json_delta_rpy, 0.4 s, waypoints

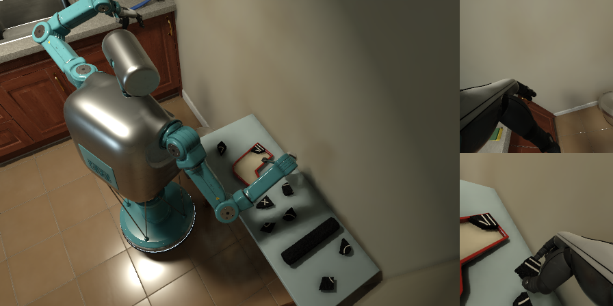R 378 -548 890, -1 -1 -100, 100 0 -1, 25, tips 15 18 124, 15 73 126, 6 45 63. L 431 368 1130, 0 0 -100, -100 0 0, 96, tips 15 12 123, 21 -106 124, 4 -106 125. Base. Camera -322 -654 2055, 45 26 -86, 58 -81 6

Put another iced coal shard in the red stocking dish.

{"right": {"position": {"x": 34.3, "y": 102.4, "z": -7.4}, "rotation": {"roll": 0.4, "pitch": -0.4, "yaw": -15.3}, "grip": 0.11, "thumb": {"thumb_x": 0.5, "thumb_y": 12.9, "thumb_z": -2.4}, "index": {"index_x": 1.4, "index_y": -12.9, "index_z": -2.3}, "middle": {"middle_x": 0.0, "middle_y": 0.1, "middle_z": 0.0}}, "left": {"position": {"x": 0.1, "y": -0.1, "z": 0.0}}}
